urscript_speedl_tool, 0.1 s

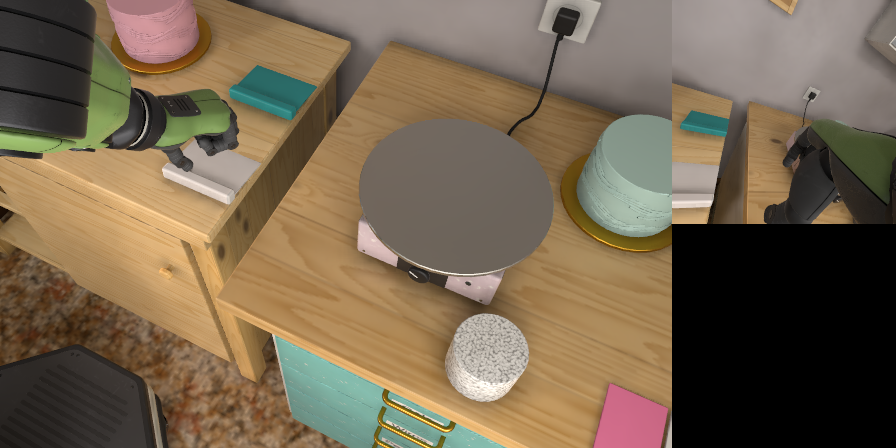R -168 599 512, 3 99 15, 81 -12 58, 34, tips 15 13 124, 15 81 125, 6 44 74, -10 40 65. Camera 827, 0 84 55, 100 0 0

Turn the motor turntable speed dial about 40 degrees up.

speedl(in_tool([-0.129, 0.074, 0.036, -0.13, 0.09, 0.59]), a=5)
rq_move(152)
set_thumb([0.000, 0.000, 0.000])
set_index([0.000, 0.000, 0.000])
set_middle([0.000, 0.000, 0.000])
set_ring([0.000, 0.000, 0.000])
